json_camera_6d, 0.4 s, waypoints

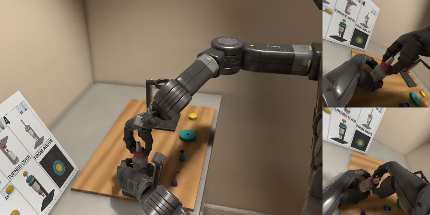R -61 120 956, 1 86 50, -77 -31 55, 23, tips 9 27 124, 24 66 125, 6 63 125, -10 42 56, -22 42 51. L -60 165 975, 20 -16 97, 98 9 -19, 38, tips 15 -21 124, 24 -74 126, 7 -74 126, -10 -43 56, -22 -42 51. Base. Camera 700, -1 -87 -49
{"right": {"position": [-0.061, 0.120, 0.956], "rotation": [-0.637, 0.394, -0.663, -0.771, -0.312, 0.555], "gripper": 0.023, "thumb": [0.009, 0.027, 0.124], "index": [0.024, 0.066, 0.125], "middle": [0.006, 0.063, 0.125], "ring": [-0.010, 0.042, 0.056], "little": [-0.022, 0.042, 0.051]}, "left": {"position": [-0.060, 0.165, 0.975], "rotation": [0.059, -0.982, -0.177, 0.977, 0.093, -0.190], "gripper": 0.038, "thumb": [0.015, -0.021, 0.124], "index": [0.024, -0.074, 0.126], "middle": [0.007, -0.074, 0.126], "ring": [-0.010, -0.043, 0.056], "little": [-0.022, -0.042, 0.051]}, "base": [0.000, 0.000, 0.000]}

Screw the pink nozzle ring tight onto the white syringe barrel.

{"right": {"position": [-0.061, 0.121, 0.957], "rotation": [-0.802, 0.311, -0.511, -0.598, -0.394, 0.698], "gripper": 0.005, "thumb": [0.022, 0.048, 0.118], "index": [0.022, 0.056, 0.122], "middle": [0.006, 0.058, 0.123], "ring": [-0.011, 0.043, 0.056], "little": [-0.021, 0.041, 0.051]}, "left": {"position": [-0.060, 0.166, 0.976], "rotation": [0.059, -0.983, -0.176, 0.979, 0.092, -0.183], "gripper": 0.023, "thumb": [0.018, -0.050, 0.115], "index": [0.022, -0.056, 0.121], "middle": [0.006, -0.057, 0.120], "ring": [-0.011, -0.042, 0.056], "little": [-0.022, -0.042, 0.051]}, "base": [0.000, 0.000, 0.000]}
